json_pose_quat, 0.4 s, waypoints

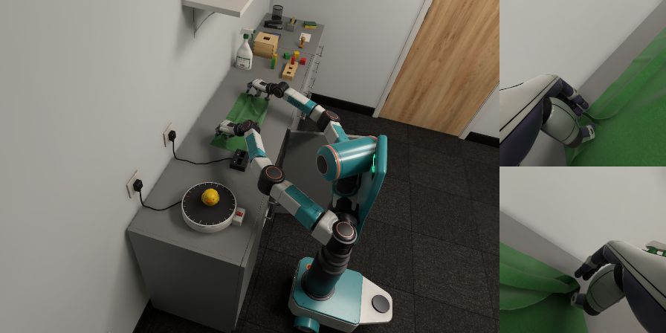R 678 -695 897, 49 -18 -85, 80 -29 52, 24, tips 15 27 122, 24 63 123, 6 68 123, -9 31 78, -18 32 70. L 702 -302 890, 33 -12 -94, -88 31 -35, 26, tips 15 -27 122, 21 -70 123, 4 -66 123, -13 -68 119, -27 -70 108. Camera 303 941 2086, 13 -66 -74, -95 -28 9
{"right": {"position": [0.678, -0.695, 0.897], "rotation": [0.224, 0.788, 0.551, 0.155], "gripper": 0.024, "thumb": [0.015, 0.027, 0.122], "index": [0.024, 0.063, 0.123], "middle": [0.006, 0.068, 0.123], "ring": [-0.009, 0.031, 0.078], "little": [-0.018, 0.032, 0.070]}, "left": {"position": [0.702, -0.302, 0.890], "rotation": [0.100, -0.568, 0.804, -0.145], "gripper": 0.026, "thumb": [0.015, -0.027, 0.122], "index": [0.021, -0.070, 0.123], "middle": [0.004, -0.066, 0.123], "ring": [-0.013, -0.068, 0.119], "little": [-0.027, -0.070, 0.108]}}

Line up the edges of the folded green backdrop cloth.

{"right": {"gripper": 0.011, "thumb": [0.015, 0.034, 0.122], "index": [0.024, 0.059, 0.122], "middle": [0.006, 0.060, 0.123], "little": [-0.018, 0.032, 0.071]}, "left": {"gripper": 0.008, "thumb": [0.015, -0.036, 0.122], "index": [0.021, -0.059, 0.122], "middle": [0.004, -0.056, 0.123], "ring": [-0.013, -0.060, 0.119], "little": [-0.027, -0.075, 0.108]}}
